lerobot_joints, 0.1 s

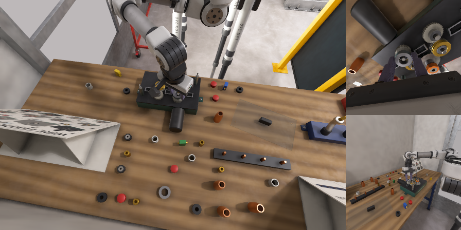R joints 82 103 -83 128 -66 90 71, 562 -90 90, -15 8 -99, -42 -91 -1, 38. Torso joints 592. Base. Camera 911 -53 609, -44 -7 -90, -16 99 0
{"j1.pos": 82.5, "j2.pos": 103.2, "j3.pos": -83.0, "j4.pos": 127.9, "j5.pos": -66.0, "j6.pos": 90.1, "j7.pos": 70.6, "grip.pos": 35, "t1.pos": 591.5, "forward.pos": 0.0, "left.pos": 0.0, "turn_left.pos": 0.0}

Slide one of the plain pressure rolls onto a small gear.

{"j1.pos": 82.4, "j2.pos": 103.0, "j3.pos": -83.6, "j4.pos": 128.0, "j5.pos": -66.5, "j6.pos": 89.8, "j7.pos": 70.6, "grip.pos": 27, "t1.pos": 591.5, "forward.pos": 0.2, "left.pos": 0.1, "turn_left.pos": 0.0}
